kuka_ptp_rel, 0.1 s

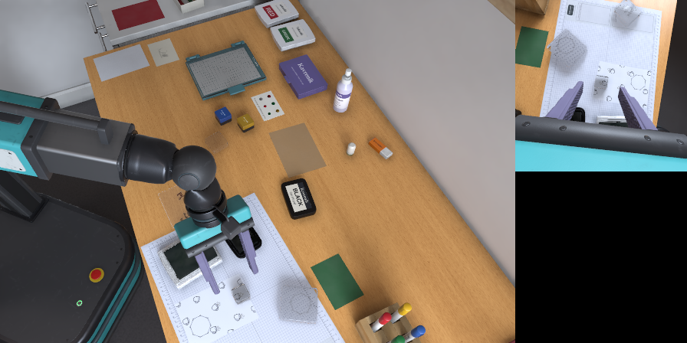R joints -14 80 99 -22 -67 -120, 725 76 66, 31 -27 -91, -64 -76 1, 73. Torso joints 639. Camera 872 -128 867, -21 47 -86, 93 37 -2

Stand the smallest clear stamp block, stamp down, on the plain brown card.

PTP_REL {A1 0.55, A2 -0.94, A3 5.3, A4 0.22, A5 1.06, A6 0.43}
GRIP(55.9)
